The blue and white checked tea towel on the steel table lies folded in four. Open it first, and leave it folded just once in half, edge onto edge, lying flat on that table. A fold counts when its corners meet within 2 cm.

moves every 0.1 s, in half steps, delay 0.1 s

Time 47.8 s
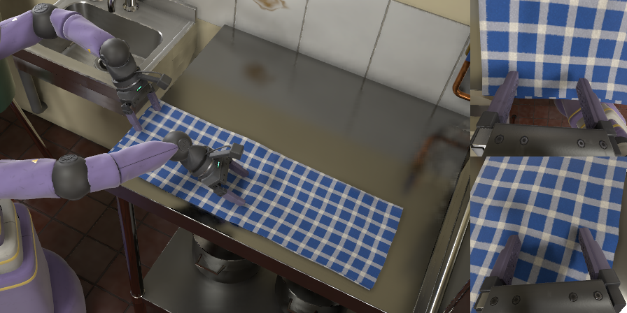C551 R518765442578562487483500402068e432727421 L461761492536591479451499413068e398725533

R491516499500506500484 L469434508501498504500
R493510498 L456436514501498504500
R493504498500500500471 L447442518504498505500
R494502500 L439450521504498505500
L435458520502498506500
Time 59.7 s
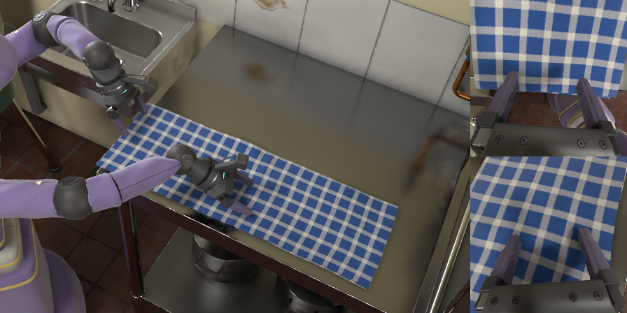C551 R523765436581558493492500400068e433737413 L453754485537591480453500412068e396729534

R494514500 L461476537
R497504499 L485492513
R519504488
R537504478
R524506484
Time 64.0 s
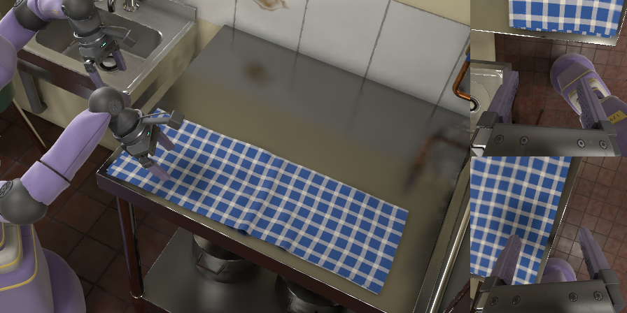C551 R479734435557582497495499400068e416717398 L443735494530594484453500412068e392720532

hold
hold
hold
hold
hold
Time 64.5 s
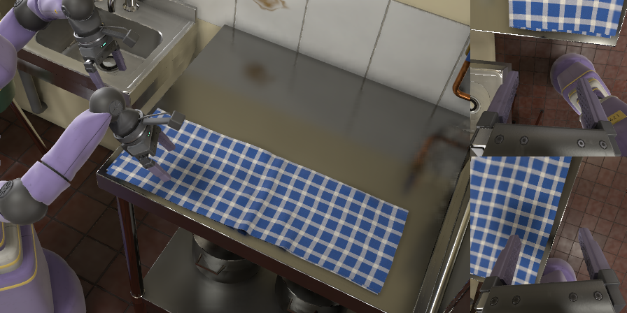C551 R479734435557582497495499400068e416717398 L443735494530594484453500412068e392720532

hold
hold
hold
hold
hold
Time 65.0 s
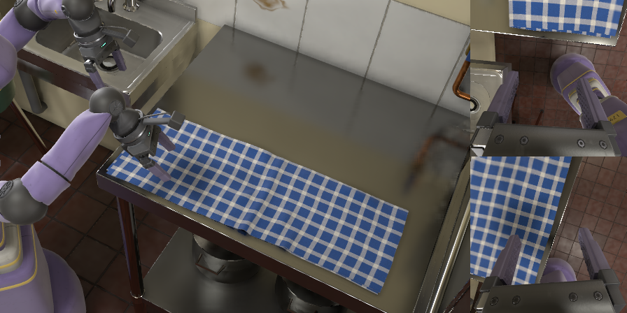C551 R479734435557582497495499400068e416717398 L443735494530594484453500412068e392720532

done
